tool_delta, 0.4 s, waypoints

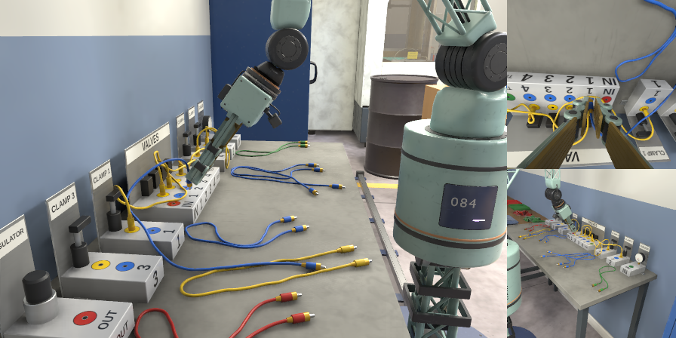R -131 300 897, -59 80 -4, -11 -14 -98, 12. Camera 1249, 0 31 95, 100 1 0

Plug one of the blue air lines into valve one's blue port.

R485498523500499500488
